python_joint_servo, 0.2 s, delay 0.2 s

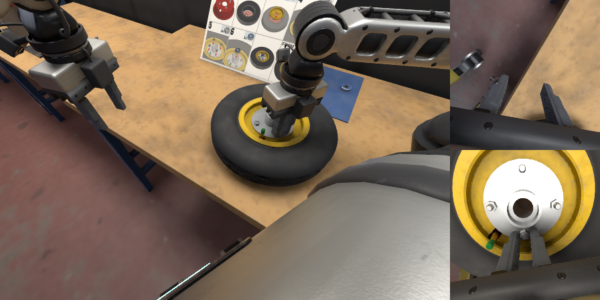R joints 55 86 -57 138 88 -91 60, 284 -307 89, 0 0 -100, -15 -99 0, 17. L joints 101 13 -95 81 -79 89 -71, 466 11 152, 0 0 -100, 65 -76 0, 50. Torso joints 352. Base. Head -32 54. Camera 102 -39 415, 50 -31 -81, -53 -85 0
right.servo_j([0.968, 1.506, -0.987, 2.404, 1.532, -1.582, 1.042])
right.gripper.move(0.017)
left.servo_j([1.766, 0.226, -1.658, 1.421, -1.378, 1.560, -1.247])
left.gripper.move(0.050)
torso.move(0.352)
base.move(0.000, 0.000, 0.000)
head.move(-0.557, 0.943)

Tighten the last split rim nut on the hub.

right.servo_j([0.947, 1.497, -0.963, 2.404, 1.528, -1.595, 0.096])
